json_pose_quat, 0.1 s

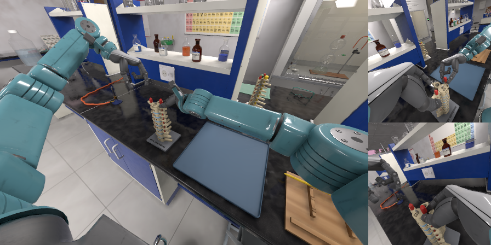R 510 298 249, -12 86 -50, 99 10 -5, 0, tips 16 35 124, 17 55 124, 6 45 63. L 501 398 327, -27 -38 -88, -82 57 0, 29, tips 15 -16 125, 15 -77 126, 7 -43 74. Base. Head 23 40. Camera 129 34 527, 71 30 -64, 40 -92 0
{"right": {"position": [0.510, 0.298, 0.249], "rotation": [0.386, -0.590, -0.635, -0.315], "gripper": 0.000, "thumb": [0.016, 0.035, 0.124], "index": [0.017, 0.055, 0.124], "middle": [0.006, 0.045, 0.063]}, "left": {"position": [0.501, 0.398, 0.327], "rotation": [0.215, 0.448, -0.861, 0.111], "gripper": 0.029, "thumb": [0.015, -0.016, 0.125], "index": [0.015, -0.077, 0.126], "middle": [0.007, -0.043, 0.074]}, "base": [0.000, 0.000, 0.000], "head": [0.407, 0.693]}

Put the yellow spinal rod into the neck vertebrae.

{"right": {"position": [0.511, 0.298, 0.250], "gripper": 0.003, "thumb": [0.016, 0.033, 0.124], "index": [0.016, 0.058, 0.125], "middle": [0.006, 0.045, 0.064]}, "left": {"thumb": [0.015, -0.017, 0.125], "middle": [0.007, -0.044, 0.073]}}
